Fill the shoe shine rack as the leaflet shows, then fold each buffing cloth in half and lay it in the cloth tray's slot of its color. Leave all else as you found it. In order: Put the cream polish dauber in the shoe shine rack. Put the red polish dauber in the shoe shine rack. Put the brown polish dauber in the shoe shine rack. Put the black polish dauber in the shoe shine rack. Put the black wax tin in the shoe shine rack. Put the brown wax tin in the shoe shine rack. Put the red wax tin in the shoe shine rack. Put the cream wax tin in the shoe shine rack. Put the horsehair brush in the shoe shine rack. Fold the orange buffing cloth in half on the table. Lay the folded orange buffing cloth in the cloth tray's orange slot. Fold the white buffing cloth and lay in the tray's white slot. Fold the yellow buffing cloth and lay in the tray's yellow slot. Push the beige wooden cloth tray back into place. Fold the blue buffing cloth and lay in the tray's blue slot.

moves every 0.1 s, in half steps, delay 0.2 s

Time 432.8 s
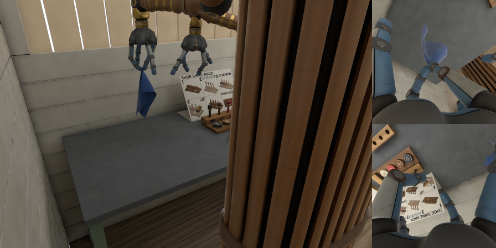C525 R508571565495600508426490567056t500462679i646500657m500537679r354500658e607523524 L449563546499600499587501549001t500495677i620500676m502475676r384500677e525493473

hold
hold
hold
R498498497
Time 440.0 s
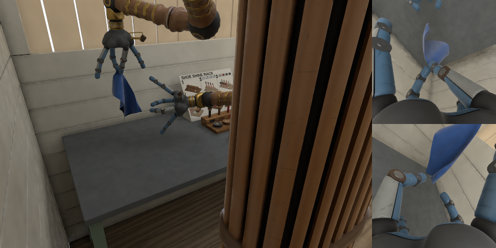C525 R457611536401512493493500600056t500462679i646500657m500537679r354500658e591564467 L425562527497600506571507430001t500495677i620500676m500475676r384500677e515510468

hold
R495498496
R491498496
R485498497
R480498497
R475498496
R472500495e489486534
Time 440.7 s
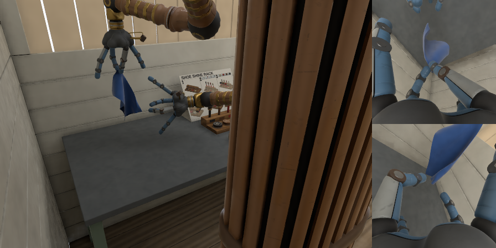C525 R454611536401512493493500600056t500462679i646500657m500537679r354500658e590563469 L425562527497600507571507430001t500495677i620500676m500475676r384500677e515510468

R470498496e487486535
R472498499e482488529
R470498496
R473498497
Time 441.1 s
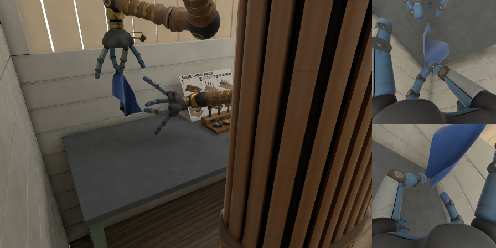C525 R448611536401512493493500600056t500462679i646500657m500537679r354500658e587561475 L425562527497600507571507430001t500495677i620500676m500475676r384500677e515510468

R472498495
R473498497
R477496497
R482498496
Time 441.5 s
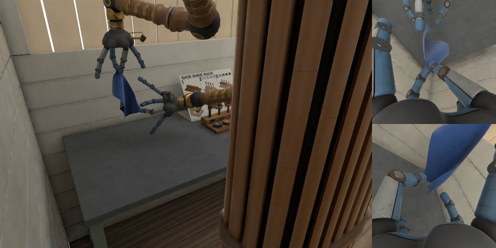C525 R442611536401512493493500600056t500462679i646500657m500537679r354500658e583559478 L425562527497600507571507430001t500495677i620500676m500475676r384500677e516510468

R486498496
R492496498
hold
hold
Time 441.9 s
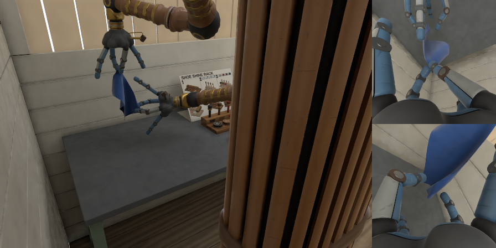C525 R438611536401512493493500600056t500462679i646500657m500537679r354500658e581559479 L425562527497600506571507430001t500495677i620500676m500475676r384500677e516510468

hold
R500498496
Rt500502500m500497500
Rt500505500m500495500
Rm500495500
Rt500505500m500495500
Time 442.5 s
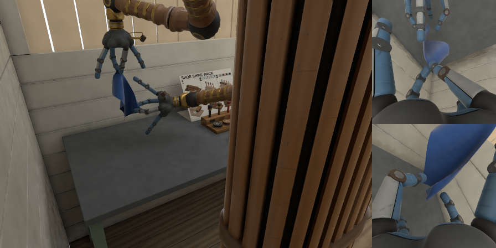C525 R438611536401512493493500600051t500464679i646500657m500535679r354500658e581559479 L425562527497600506571507430001t500495677i620500676m500475676r384500677e516510468

Rt500505500m500495500
Rt500505500m500495500
Rt500505500m500495500
Rt500505500m500495500
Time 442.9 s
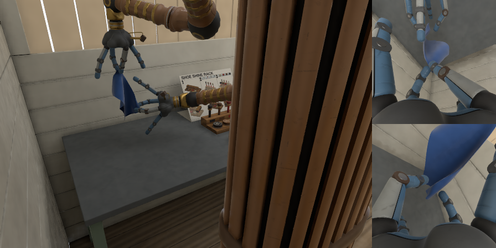C525 R438611536401512493493500600039t500471679i646500657m500529679r354500658e581559479 L425562527497600507571507430001t500495677i620500676m500475676r384500677e516510468

Rt500505500m500495500
Rt500505500m500494500
Rt500505500m500494500
Rt500505500m500494500
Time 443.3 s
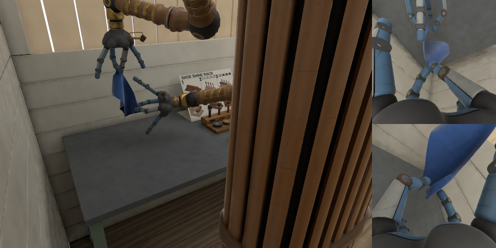C525 R438611536401512493493500600027t500477679i646500657m500524679r354500658e581559479 L425562527497600507571507430001t500495677i620500676m500475676r384500677e516510468

Rt500505500m500494499
Rt500505500m500494499
Rt500505500m500494500
Rt500505500m500495500
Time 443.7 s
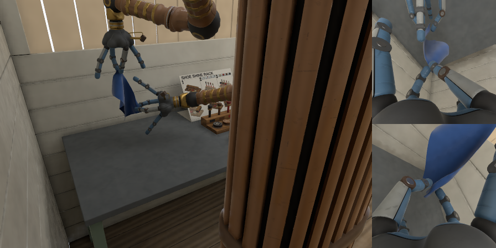C525 R438611536401512493493500600014t500483679i646500657m500517679r354500658e581559479 L425562527497600507571507430001t500495677i620500676m500475676r384500677e516510468

Rt500505500m500495500
Rt500505500m500494500
Rt500505500m500494500
Rt500505500m500493501
